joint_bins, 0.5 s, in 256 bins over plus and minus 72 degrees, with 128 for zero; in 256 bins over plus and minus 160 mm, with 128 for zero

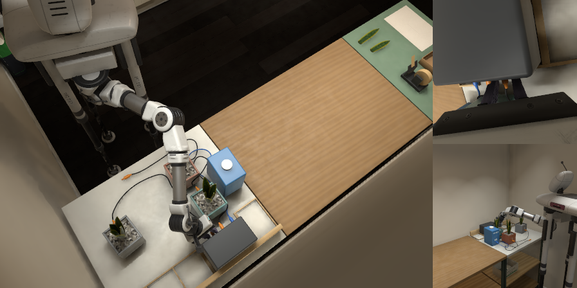R joints -45 108 124 72 93 67 -42, 876 275 48, 16 48 -86, 28 -86 -43, 27. Torso joints 662. Base. Camera 1114 163 1465, -39 16 -91, 31 95 4

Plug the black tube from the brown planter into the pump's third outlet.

122 130 117 137 132 135 127 62 128 128 128 128
